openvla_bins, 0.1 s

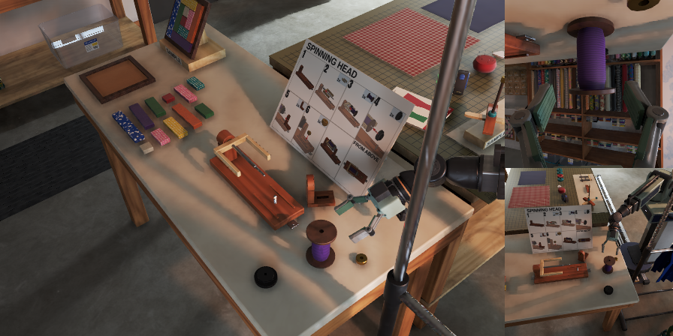R 222 132 1156, -80 56 23, 27 67 -70, 76. Camera 1011, -7 -72 -70

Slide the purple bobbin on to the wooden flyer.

128 128 128 128 128 128 203
